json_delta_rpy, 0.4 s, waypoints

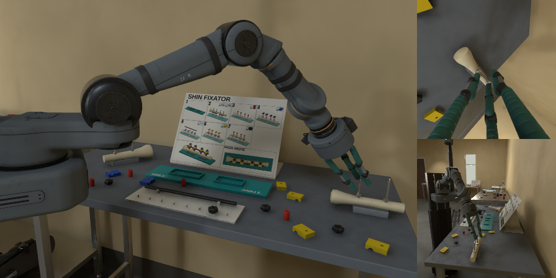R 858 -117 941, 64 -11 -76, 52 79 32, 32. Base. Camera 109 -679 1273, 43 87 -26, 90 -44 2

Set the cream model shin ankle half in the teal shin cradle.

{"arm": {"position": {"x": -0.3, "y": -1.4, "z": -6.5}, "rotation": {"roll": 0.0, "pitch": -0.1, "yaw": -0.1}}, "base": {"forward": 0.0, "left": 0.1, "turn_left": 0.0}}
